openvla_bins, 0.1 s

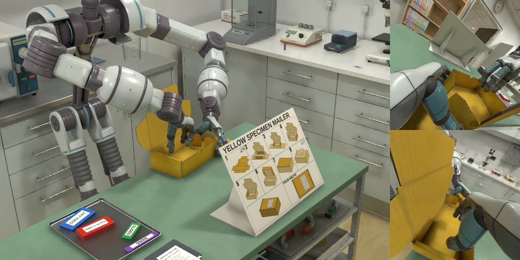R -64 55 2076, -12 84 53, 59 -37 72, 60, tips 21 18 153, 30 98 155, 6 99 155. L 21 62 2214, -58 66 -48, -77 -25 59, 119, tips 21 31 141, 30 -147 142, 5 -148 143. Base. Camera 1905, -2 -91 -42

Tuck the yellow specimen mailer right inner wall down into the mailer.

130 133 132 128 128 128 137 128 127 128 128 129 128 128 128 128 128 128 128 128 128 128 255 128 128 128 128 128 128 128 128 128 128 128 128
